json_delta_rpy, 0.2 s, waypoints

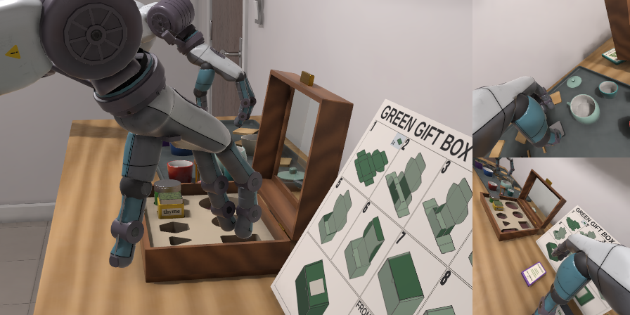R 647 -564 164, 0 0 -100, 85 53 0, 119, tips 21 -14 152, 30 130 154, 6 130 155. L 822 279 110, 0 0 -100, -99 16 0, 51, tips 21 -22 153, 30 -93 155, 5 -94 155. Base. Camera 582 -1235 423, 17 95 -26, 98 -17 1

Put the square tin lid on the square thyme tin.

{"right": {"position": {"x": 0.3, "y": -0.5, "z": -0.2}, "thumb": {"thumb_x": -0.1, "thumb_y": 0.1, "thumb_z": 0.0}, "middle": {"middle_x": -0.1, "middle_y": 0.0, "middle_z": 0.0}}, "left": {"position": {"x": 10.3, "y": 24.6, "z": -77.1}, "rotation": {"roll": -0.1, "pitch": 0.0, "yaw": -1.1}, "thumb": {"thumb_x": -0.1, "thumb_y": -0.1, "thumb_z": 0.0}, "index": {"index_x": 0.0, "index_y": 0.1, "index_z": 0.0}, "middle": {"middle_x": -0.1, "middle_y": -0.8, "middle_z": 0.0}}, "base": {"forward": -0.4, "left": 0.5, "turn_left": 0.0}}
